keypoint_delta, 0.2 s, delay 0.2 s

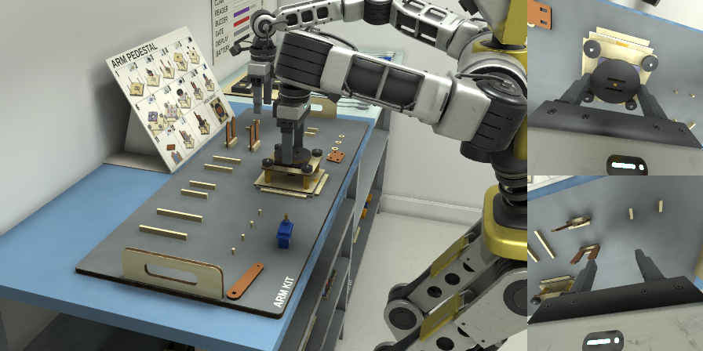R 2 476 1393, 0 100 0, 32 0 95, 69. L 71 498 1141, 0 100 0, -32 0 -95, 82. Base. Camera 588, 0 44 90, 100 -1 0

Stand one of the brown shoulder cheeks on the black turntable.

R480500442501499499501499499 L500500500496500488504500512 B500500500
